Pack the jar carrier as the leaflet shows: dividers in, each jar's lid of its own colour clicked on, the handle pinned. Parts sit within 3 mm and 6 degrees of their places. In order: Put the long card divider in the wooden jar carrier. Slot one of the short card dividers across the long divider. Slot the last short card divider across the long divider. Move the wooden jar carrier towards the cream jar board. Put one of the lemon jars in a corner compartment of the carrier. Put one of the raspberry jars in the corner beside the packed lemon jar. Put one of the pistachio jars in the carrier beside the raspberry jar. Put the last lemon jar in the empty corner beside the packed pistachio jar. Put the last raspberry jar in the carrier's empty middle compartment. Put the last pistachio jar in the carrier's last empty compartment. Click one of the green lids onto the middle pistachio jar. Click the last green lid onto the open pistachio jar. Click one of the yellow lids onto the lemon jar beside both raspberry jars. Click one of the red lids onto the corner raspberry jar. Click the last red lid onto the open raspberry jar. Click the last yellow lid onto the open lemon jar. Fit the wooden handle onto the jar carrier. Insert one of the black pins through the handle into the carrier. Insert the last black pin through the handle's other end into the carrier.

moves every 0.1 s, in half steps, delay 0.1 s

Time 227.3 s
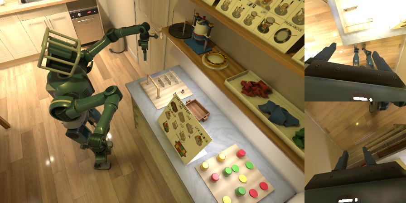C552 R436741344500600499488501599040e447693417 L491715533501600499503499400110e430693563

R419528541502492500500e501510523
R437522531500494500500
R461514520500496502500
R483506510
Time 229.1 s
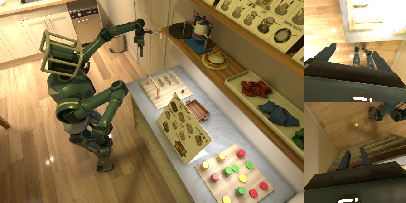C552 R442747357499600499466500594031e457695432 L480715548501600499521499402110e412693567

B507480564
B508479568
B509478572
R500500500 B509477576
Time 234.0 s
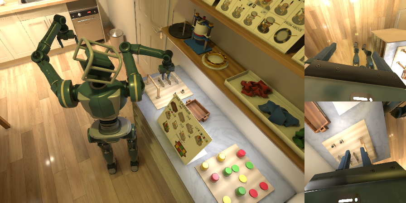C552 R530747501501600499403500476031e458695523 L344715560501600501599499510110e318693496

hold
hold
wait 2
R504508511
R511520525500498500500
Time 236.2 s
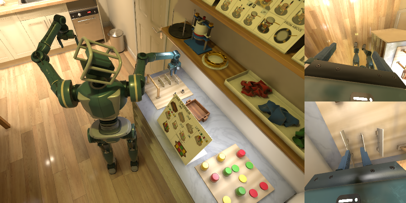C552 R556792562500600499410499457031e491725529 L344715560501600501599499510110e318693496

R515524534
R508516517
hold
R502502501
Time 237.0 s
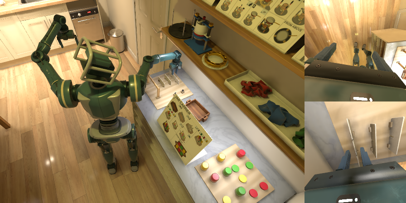C552 R559797568501600499411500455031e496728528 L344715560501600501599499510110e318693496

R504524502
R504534502502502501500
R502542501
R500540500
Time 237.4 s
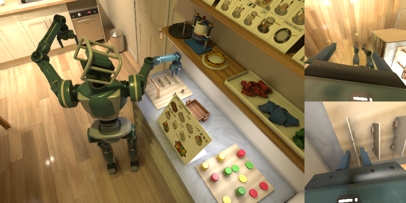C552 R559803569500600500410500456031e499732527 L344715560501600501599499510110e318693496

R498534499
R500522500
R500512500
hold
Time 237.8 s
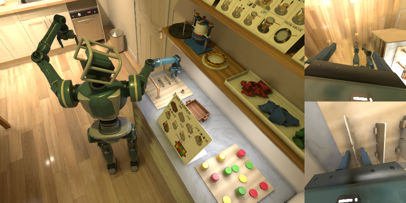C552 R559809569500600500410500456031e500735526 L344715560501600501599499510110e318693496

hold
hold
R500500500500500500469
hold
hold
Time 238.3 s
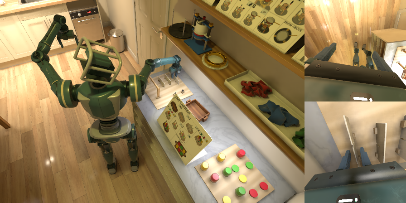C552 R559809569500600500410500456024e500735526 L344715560501600501599499510110e318693496

hold
hold
hold
R502494501
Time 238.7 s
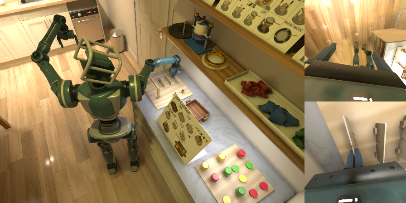C552 R559809568500600500410500456002e500735526 L344715560501600501599499510110e318693496

R502482501
R504466495
R510452483
R519452458500498500500
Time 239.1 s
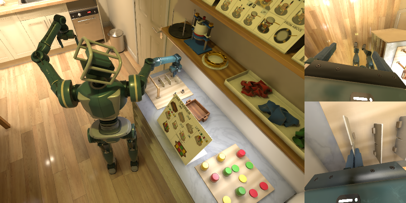C552 R560803567501600500410501456002e498731527 L344715560501600501599499510110e318693496

R528464429
R536482411498496499500
R541492400
R543496397500496500500
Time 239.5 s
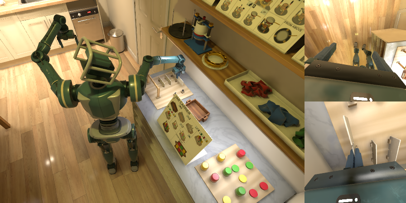C552 R567797550501600500411501454002e496728528 L344715560501600501599499510110e318693496

R540496393
R540494395500498500500
R539494397498498499500
R541496398497496501500
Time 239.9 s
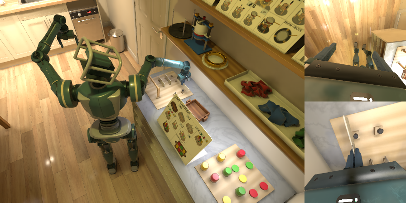C552 R576796528501600500412501452002e501726527 L344715560501600501599499510110e318693496

R542498394
R544496395500496500500
R541496396
R541496398498498499500
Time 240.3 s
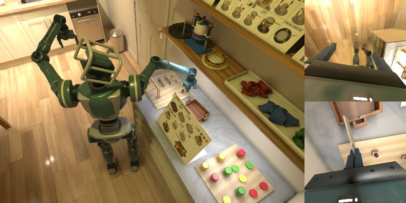C552 R583796509500600500414500450002e509726524 L344715560501600501599499510110e318693496

R543496397498498499500
R544498395500496500500
R542500394500496500500
R537504405
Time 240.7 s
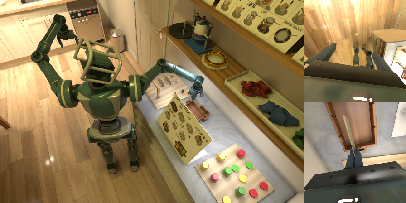C552 R593795484500600500415500448002e526727514 L344715560501600501599499510110e318693496

R530510421
R520514447498498499500
R510516474
R504512491
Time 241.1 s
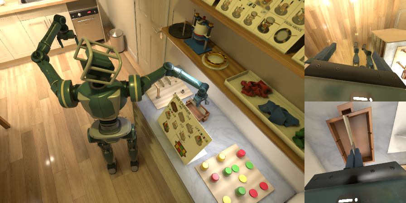C552 R598798472500600499415500447002e533728508 L344715559501600501599499510110e318693496

R501506498
hold
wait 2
R499502502
R499506502
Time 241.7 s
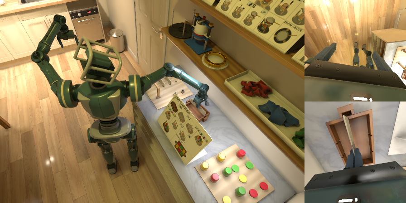C552 R598799471501600499415500447002e533729508 L344715560501600501599499510110e318693496

R499508502
R499510502
R499510502
R502512501500500500500
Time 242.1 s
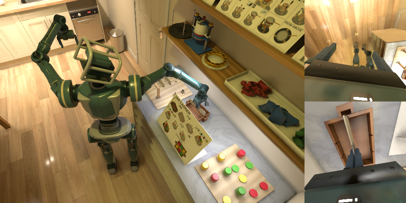C552 R598801472501600499415500447002e533729508 L344715560501600501599499510110e318693496

R502512501
R502512501
R500512500
R500512500
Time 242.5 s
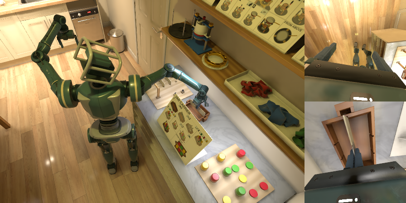C552 R598803472500600499415500447002e534730507 L344715560501600501599499510110e318693496

R500512500
R500510500
R500510500
R500512500
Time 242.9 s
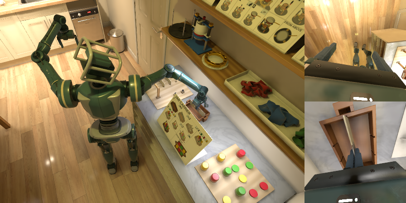C552 R598806472500600499415500447002e534731507 L344715560501600501599499510110e318693496

R500512500
R500512500
R500512500
R500510500
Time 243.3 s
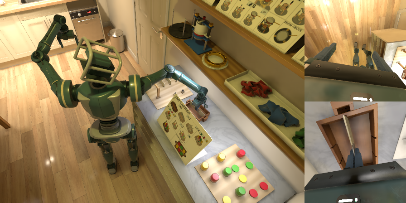C552 R598808472500600499415500447002e534732506 L344715560501600501599499510110e318693496

R500506500
hold
hold
R500500500500500500514
hold
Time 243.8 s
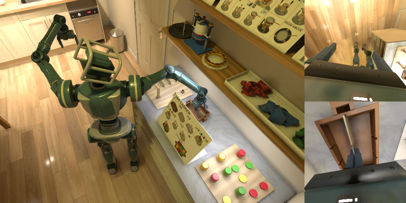C552 R598809472500600499415500447002e534732506 L344715560501600501599499510110e318693496

hold
hold
hold
hold
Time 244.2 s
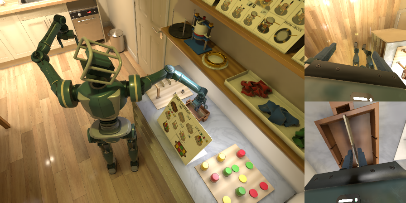C552 R598809472500600500415500447016e534732506 L344715560501600501599499510110e318693496

R500488500
R500474500
R495456506
R489444515500500500514
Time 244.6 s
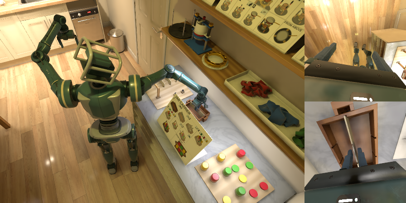C552 R598805472500600499415500447016e533730507 L344715560501600501599499510110e318693496

R471450535
R453466555500502500500e442488550
R437484575
R428498584500504500500
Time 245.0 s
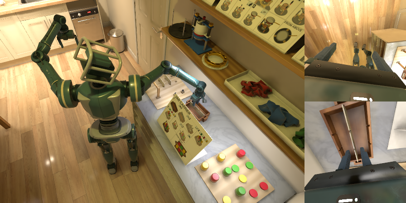C552 R591796481501600499415501447030e523727517 L344715559501600501599499510110e318693496

R426500589
R426496589
R427496587499502502500
R428498586499504502500
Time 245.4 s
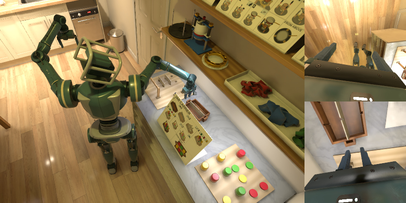C552 R575796499501600500414501449030e503724527 L344715560501600501599499510110e318693496

R428498584
R428494586502502501500
R427494587502502501500
R427496587500504500500
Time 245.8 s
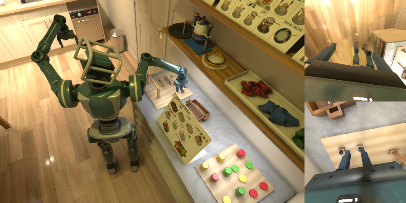C552 R560795517501600500413501451030e485722530 L344715560501600501599499510110e318693496

R428496586
R429496586499502502500
R427496587501502503500
R427496587502504501500
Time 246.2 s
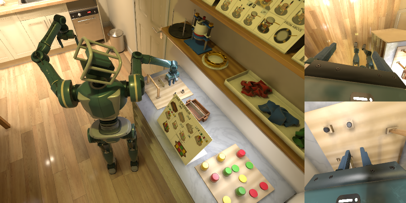C552 R545794536501600499412500453030e470720530 L344715560501600501599499510110e318693496

R427496587
R433498584500502500500
R442504573
R454512558500502500500
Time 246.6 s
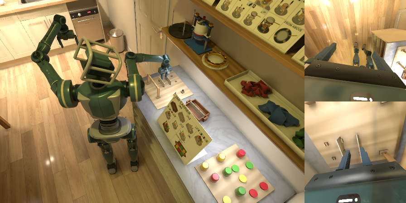C552 R530793554501600500411501454030e460720528 L344715560501600501599499510110e318693496

R471518535
R487516514
R497510503
hold
